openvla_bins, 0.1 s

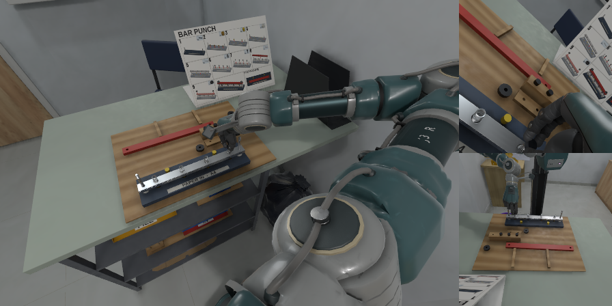R -1 -24 631, 4 65 76, -47 -66 59, 6, tips 14 37 125, 24 56 125, 6 58 126, -10 43 56, -22 42 51. Base. Camera 1348, 0 -65 -76

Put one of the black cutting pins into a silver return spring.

128 129 129 128 128 128 0 128 128 128 128 128 128 128 128 128 128 128 128 128 128 128 128 128 128
